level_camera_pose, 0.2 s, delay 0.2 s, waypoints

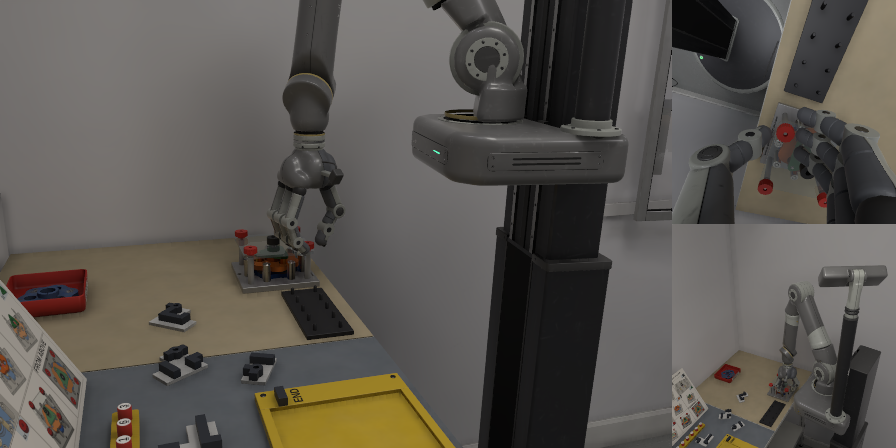R -48 371 1189, 0 100 0, -85 0 -53, 32, tips 0 -29 175, 30 26 178, 0 26 178, -30 26 178. Base. Camera 467, 0 28 96, 100 -2 0
R488593547500600500415500447032t500500500i500500500m500500500r500500500 B500500500

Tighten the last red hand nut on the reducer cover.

R488593547500600500492500400033i500499499r500500499
